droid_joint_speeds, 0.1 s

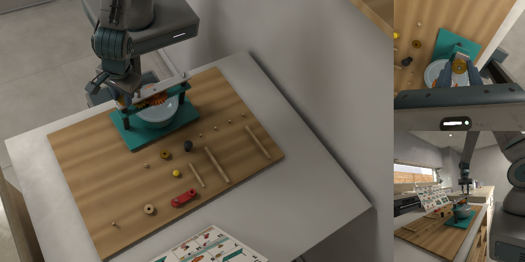R joints 8 18 -23 124 10 40 21, 406 -186 191, -1 0 -100, -85 -52 1, 29. Torso joints 579. Base. Camera 927 -333 954, -38 33 -87, 50 86 11

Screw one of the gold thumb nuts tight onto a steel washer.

[-0.05, 0.01, -0.06, 0.00, 0.03, 0.01, 0.23, 0.79, 0.000, 0.000, 0.000, 0.00]
